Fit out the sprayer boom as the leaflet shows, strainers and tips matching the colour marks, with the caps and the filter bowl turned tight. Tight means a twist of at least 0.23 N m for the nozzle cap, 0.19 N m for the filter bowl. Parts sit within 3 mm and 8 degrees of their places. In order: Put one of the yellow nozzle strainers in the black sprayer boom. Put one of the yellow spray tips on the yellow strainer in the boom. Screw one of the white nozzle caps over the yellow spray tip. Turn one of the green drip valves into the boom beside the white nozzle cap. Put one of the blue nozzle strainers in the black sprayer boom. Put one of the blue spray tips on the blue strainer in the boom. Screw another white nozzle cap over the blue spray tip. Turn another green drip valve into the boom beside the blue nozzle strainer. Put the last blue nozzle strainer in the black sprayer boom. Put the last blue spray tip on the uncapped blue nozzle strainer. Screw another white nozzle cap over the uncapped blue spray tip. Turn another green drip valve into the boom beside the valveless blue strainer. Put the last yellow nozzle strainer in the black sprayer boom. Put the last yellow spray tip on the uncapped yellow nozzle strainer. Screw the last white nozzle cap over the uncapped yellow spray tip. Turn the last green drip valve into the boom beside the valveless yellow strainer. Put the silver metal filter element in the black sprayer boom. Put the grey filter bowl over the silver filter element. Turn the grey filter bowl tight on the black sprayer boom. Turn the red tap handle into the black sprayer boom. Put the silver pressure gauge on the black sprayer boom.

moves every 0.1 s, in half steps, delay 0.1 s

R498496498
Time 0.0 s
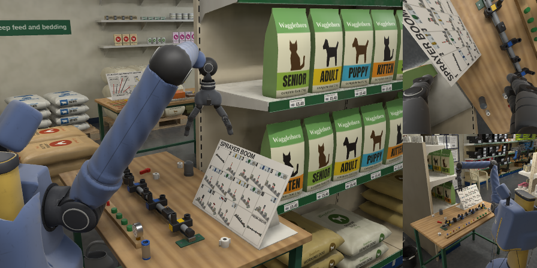C516 R509605624500600500400500503152t500408677i515590678m485590678e479526516

hold
R497490496e505496503
R497484496e506490501
R497476496e507482503
R498470498e507478503
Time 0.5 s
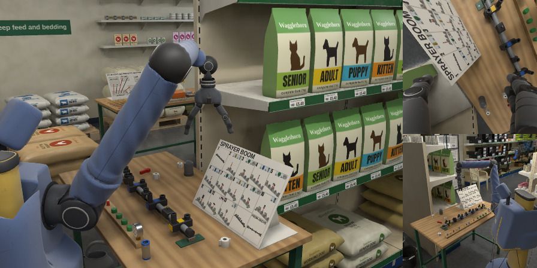C516 R509603623500600500400500503152t500408677i515590678m485590678e479524516

R498464498e507470503
R498458498e507464503
R498452498e505460503
R497448496e501456504
R497442496e497454505
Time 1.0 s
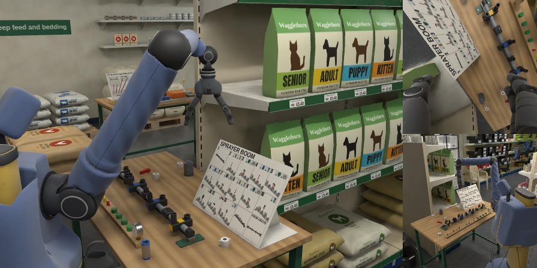C516 R509592624500600500400500503152t500408677i515590678m485590678e479515516

R498448498e501458504
R498452498e503460505
R498456498e505462505
R498454498e505462503
R497458496e507462503
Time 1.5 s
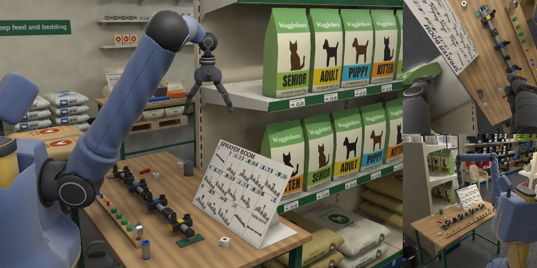C516 R509580624500600500400500504152t500408677i515590678m485590678e478503516

R497456496e507462503
R498454498e505462503
R498454498e505462503
R496458499e507462503
R497456496e507460503
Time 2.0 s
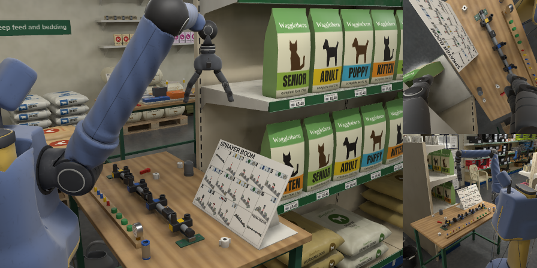C516 R509569624500600500400500504152t500408677i515590678m485590678e478492516

R497454496e507460503
R497452496e505460503
R498454498e505460503
R498456498e507462503
R497454496e505460503
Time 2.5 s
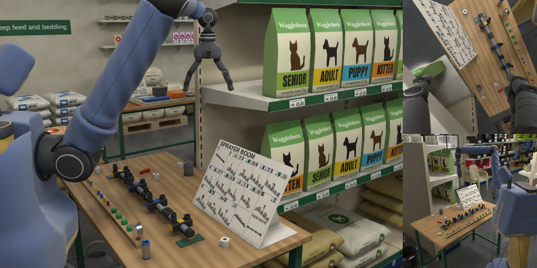C516 R509556624500600500400500503152t500408677i515590678m485590678e478478516

R497454496e505460503
R495454497e507462503
R496456499e507464505
R498458498e507464505
R498454498e503460504
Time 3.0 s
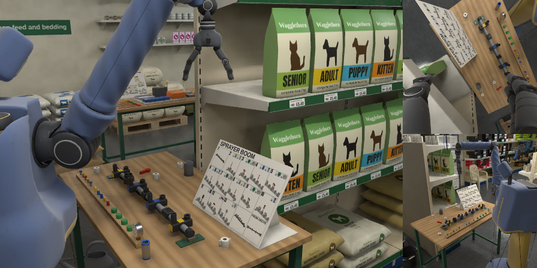C516 R509546624500600500400500503152t500408677i515590678m485590678e478469516

R497454496e505460503
R495452497e505460503
R497456496e507462503
R497456496e507462503
R497456496e507462505
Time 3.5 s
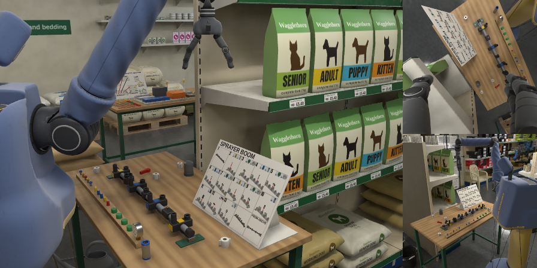C516 R509535624500600500400500503152t500408677i515590678m485590678e478458516

R498454498e505460505
R496454499e505460505
R495454497e505460503
R497454496e505460503
R497454496e507462505
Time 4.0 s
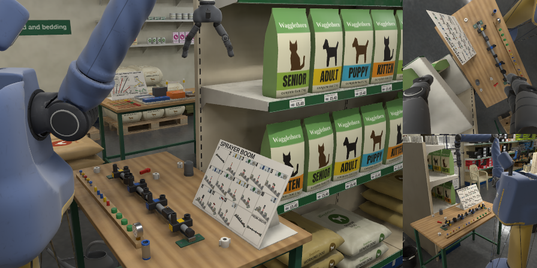C516 R509523624500600500400500503152t500408677i515590678m485590678e478446516

R497456496e507464505
R498456498e507462505
R498454498e505460505
R495456497e505460503
R495460497e509464502
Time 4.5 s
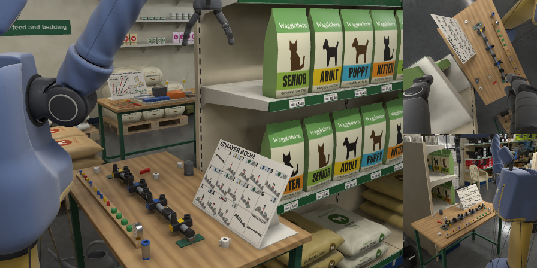C516 R509511624500600500400500503152t500408677i515590678m485590678e478433516

R495464497e513468501
R497472496e513474501
R497478496e509482502
R497484496
hold
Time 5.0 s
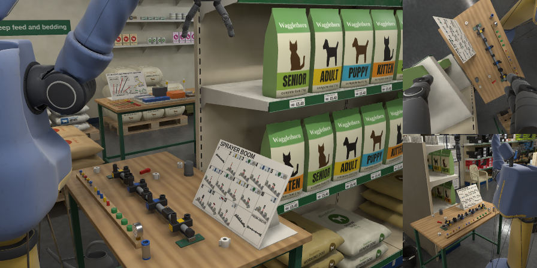C516 R509505624500600500400500504152t500408677i515590678m485590678e479426516

hold
hold
hold
B501504499
B503512497
B506521494
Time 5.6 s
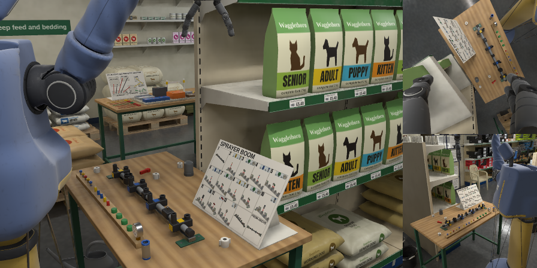C516 R509505624500600500400500504152t500408677i515590678m485590678e478426516

B509530492
B511538490
B513545488
B514552486
B516558484
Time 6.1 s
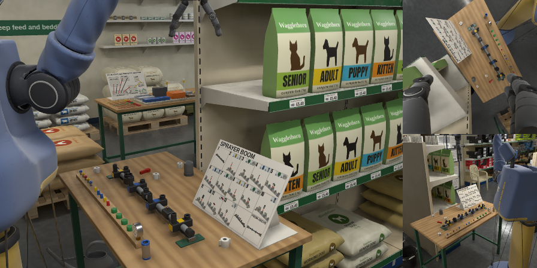C516 R495505624500600500400500507152t500408677i515590678m485590678e461426517

B518562483
B519565482
B519567482
B520569482
B520568482
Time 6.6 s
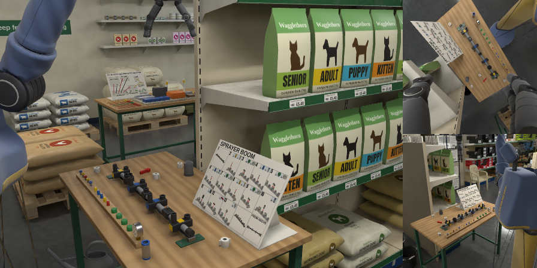C516 R469505625500600500401500513152t500408677i515590678m485590678e429426521

B519567482
B518564483
B517560484
B515554485
B514549486
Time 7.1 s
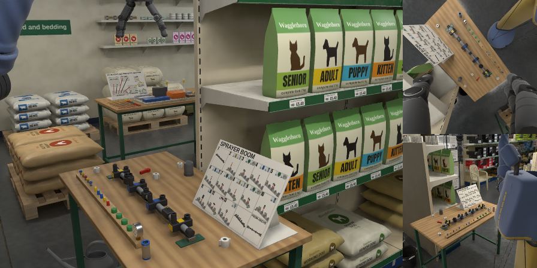C516 R442505628500600500402500519152t500408677i515590678m485590678e396426526

B512542489
B510535491
B507526493
B505517495
hold
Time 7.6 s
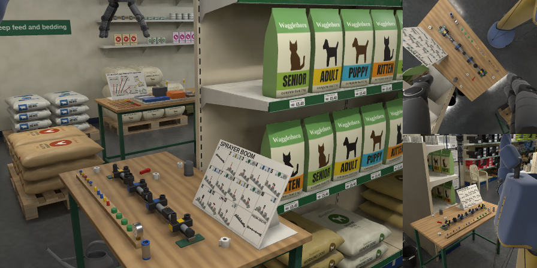C516 R426505631500600500403500523152t500408677i515590678m485590678e376426531

hold
hold
hold
hold
R490494500
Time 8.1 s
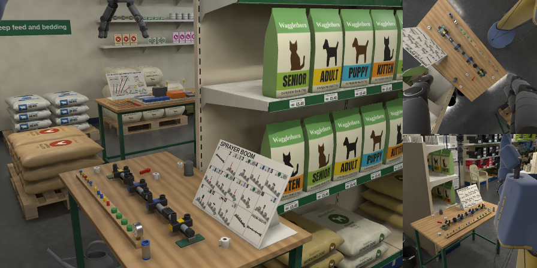C516 R426505631500600500403500524152t500408677i515590678m485590678e374426532

hold
R499500494
R500504492
R502506489500500502500
R500508488
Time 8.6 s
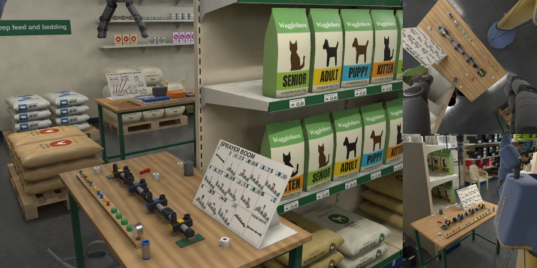C516 R425506630500600500403500524152t500408677i515590678m485590678e374427531

R499512486501500504500
R501514484501498504500
R502518479501498504500
R501522477501498504500
R501526477501498506500
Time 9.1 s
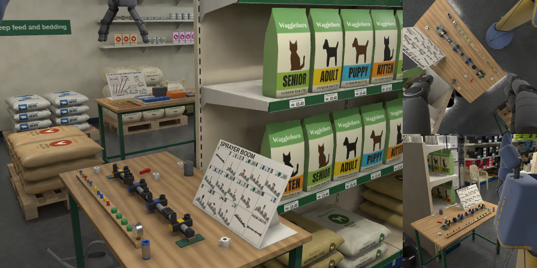C516 R427510627497600500403497523152t500408677i515590678m485590678e377429527

R503528475501498506500
R501532473501498506500e521524475
R501536473501498506500
R498540472502496508500
R498544472502496508500
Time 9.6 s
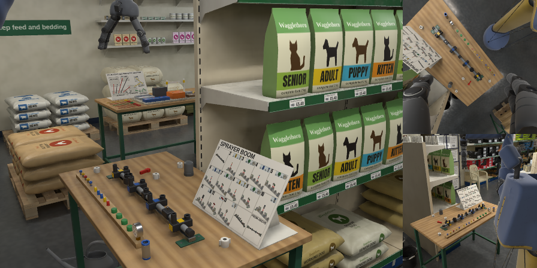C516 R428519621491600501403491521152t500408677i515590678m485590678e382435520

R496548472504496507500
R494550473504496509500
R490554471502494512500
R486558474502494512500
R483560477502492512500
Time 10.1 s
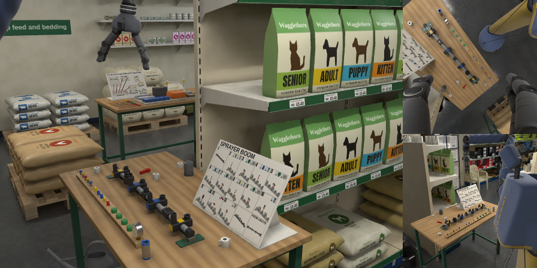C516 R427534613481598503403481516152t500408677i515590678m485590678e392449509

R481562479504492511500
R476566481504490511500
R472568481504490511500
R469568486505490513500
R461570490505488515500
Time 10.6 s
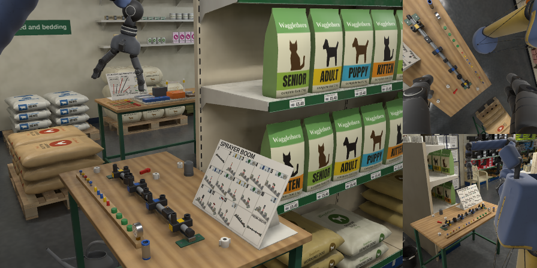C516 R422551609471596505405471508152t500408677i515590678m485590678e399460502

R458570493505486513500e540566486
R454570495505486513500
R453568498505488513500e541572489
R455566501505488513500e539574492
R458566505507490513500e538574494
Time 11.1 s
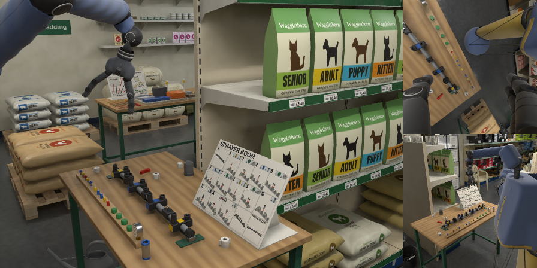C516 R411570607458591505409459495152t500408677i515590678m485590678e408477498

R465562509506494511500e534572497
R470558512504496507500e533570501
R477558515503498505500e532570508
R477558517503500505500e533570510
R478556521503500505500e531568512
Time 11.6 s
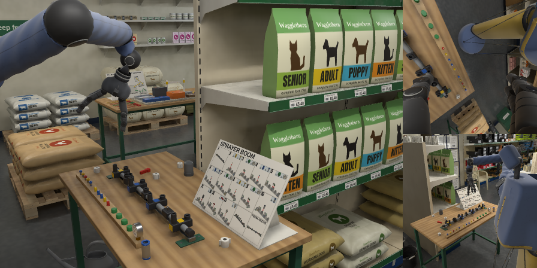C516 R402589611449586507414450488152t500408677i515590678m485590678e419501497

R474556524503498505500e528568519
R471554528501498506500e527568523
R468552531501498504500e528564527
R466550534503498504500e527562529
R464548534502496502500e525558534
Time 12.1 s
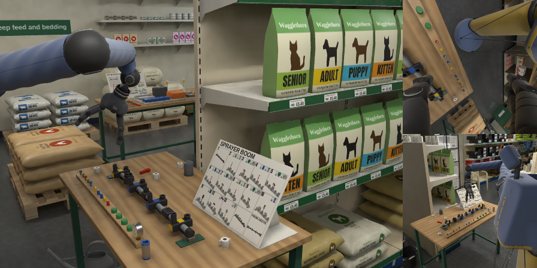C516 R396603617445583507417446486152t500408677i515590678m485590678e426516502

R462546534500496502500e524556538
R459544539500496502500e523554542
R458542542502494502500e522550545
R455540540502494500500
R455534540502494500500e518542549
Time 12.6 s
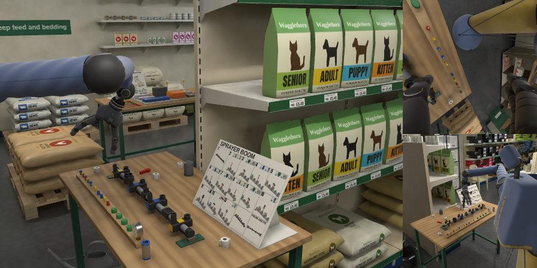C516 R387616628442582505419444482152t500408677i515590678m485590678e433531514

R453532540502494500500
R450532545502492498500
R450532543501492496500
R455524540501492496500
R455522538501492496500
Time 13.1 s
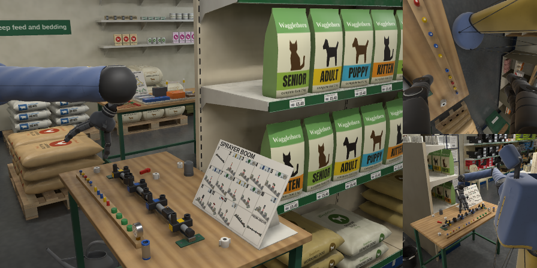C516 R375625639443582502420445476152t500408677i515590678m485590678e438540529

R455520538501492496500
R455518538503492493500e509514562
R458516535503492493500e507502562
R458512535502492491500e505498562
R462512532500492492500e505498562
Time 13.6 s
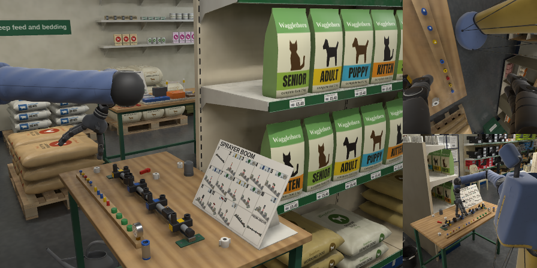C516 R363632651448585498420450469152t500408677i515590678m485590678e440545551

R464508532502492491500
R464504532502492489500e502484567
R466502532501492487500
R471506527502492489500e498480560
R474504524502492489500e497478554
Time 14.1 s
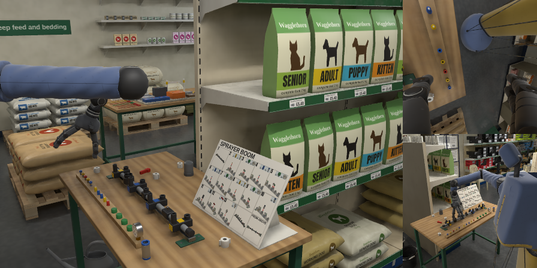C516 R356635659455589495418456463152t500408677i515590678m485590678e441544565

R476500523504492489500e495474552
R478500523503494487500e493476553
R481494524503494487500e493468553
R484502520501494487500e491474547
R488500519501494487500e490472541
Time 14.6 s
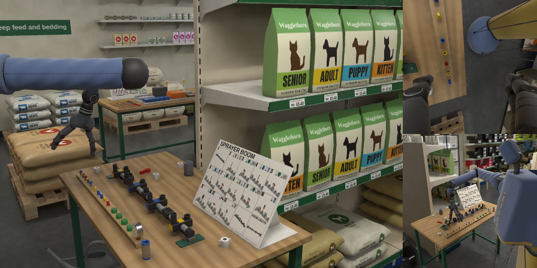C516 R351636665464593494417465457152t500408677i515590678m485590678e439537581

R492494518503494487500e489470537
R493488516503494487500e487462537
R493490514501496487500e487462537
R495492515501496487500e487466535
R497496515501496487500e487470533
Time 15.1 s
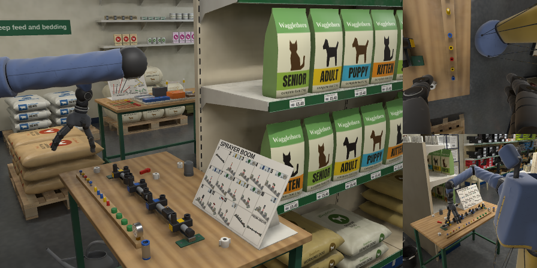C516 R349636670475597495416475452152t500408677i515590678m485590678e436528592

R500494512503496487500e488470529
R502492510504496489500e489470525
R500492510502498489500
R502494510502498489500e488474521
R502492510502498489500
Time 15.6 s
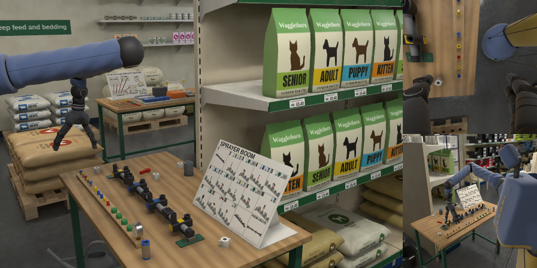C516 R350635674486599496415486449152t500408677i515590678m485590678e432518602

R504490509502498489500e489472515
R504490507502498491500
R503492505502498491500e492476512
R503492504503498493500
R503492505503498493500e494480509
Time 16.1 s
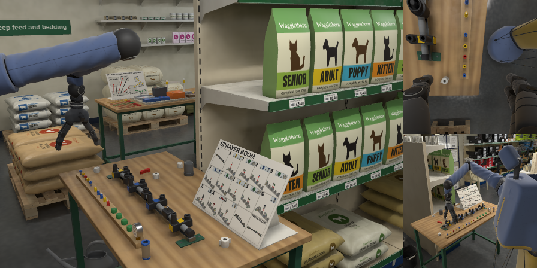C516 R352634677494600498415494447152t500408677i515590678m485590678e429512606

R503494504503500493500
R503492504501500494500e493484506
R502494502501498496500
R501494504501498496500
R500494502e498492502
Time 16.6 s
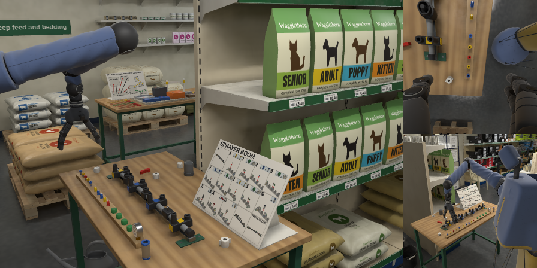C516 R354633678499600500416499446152t500408677i515590678m485590678e427508608

hold
R498496498502500498500
R498496498
hold
hold
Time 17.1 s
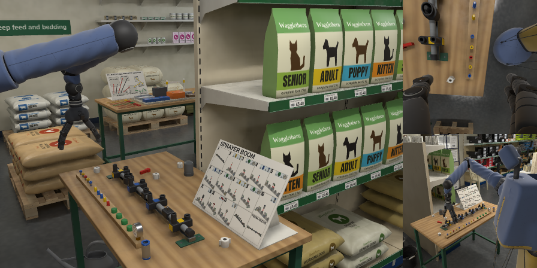C516 R354632678500600500416500446152t500408677i515590678m485590678e426506609

R498498498
hold
hold
R495496497
R493494497
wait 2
R498498498t500501500i500499500m500499500
